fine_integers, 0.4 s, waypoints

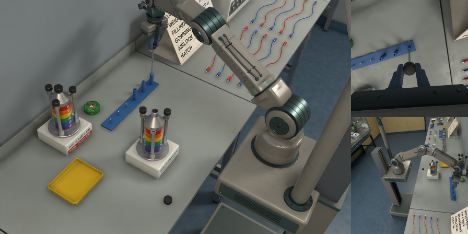R 707 -217 226, 0 0 -100, -22 -98 0, 25. Base. Camera -51 996 1249, 32 -63 -71, -85 -52 8
70706,-21745,22615,31225,-3436,-10,2456,0,0,0

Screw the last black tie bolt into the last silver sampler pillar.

70075,-20957,29003,31332,-2226,-32,0,-4,0,4
